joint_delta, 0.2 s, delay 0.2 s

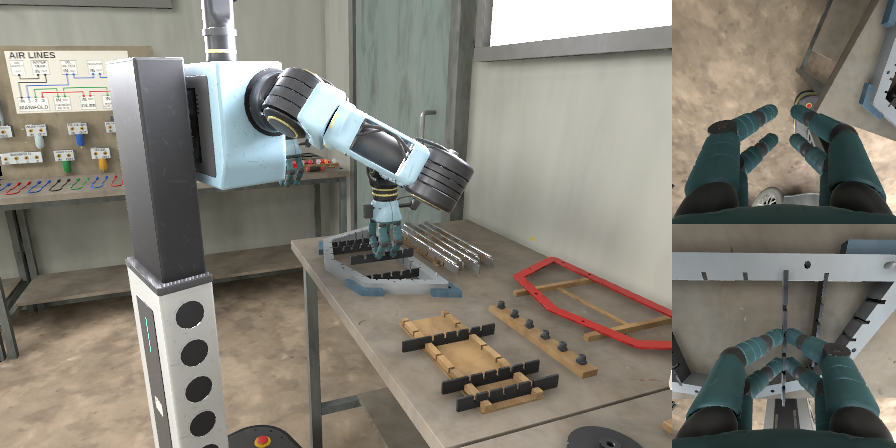R joints 50 47 -75 118 -121 90 -2, 372 -145 61, 0 -1 -100, -33 -94 1, 0, tips 19 -6 130, 19 7 131, -19 7 131, -19 -7 130. L joints 73 78 -80 119 -96 86 -49, 402 322 163, 0 0 -100, 0 -100 0, 13, tips 19 14 131, 19 -14 131, -19 -14 131, -19 14 131. Torso joints 741. Base. Camera -394 -935 467, 59 75 -29, 78 -62 -2

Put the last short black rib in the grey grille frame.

R499498494500487500504500t500521488i500468478m500469479r500529480 L500500500499500500500499t500500500i500500500m500501500r500500500 B500500500
